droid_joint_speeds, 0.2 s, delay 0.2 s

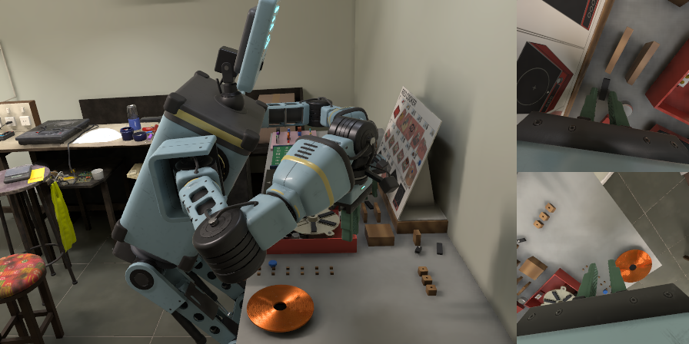R joints 124 73 -69 117 102 -111 76, 414 -376 197, 0 0 -100, -49 -87 0, 21. L joints 115 26 -86 100 78 -91 -5, 529 95 45, 13 3 -99, -97 -22 -13, 21. Torso joints 360. Base. Camera 323 -1150 673, -11 91 -39, 99 9 -7

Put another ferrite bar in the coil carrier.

[0.00, 0.00, 0.00, 0.00, 0.00, 0.00, 0.00, 0.81, -0.14, 0.05, -0.07, 0.03, -0.14, 0.10, 0.09, 0.81, 0.000, 0.000, 0.000, 0.00]
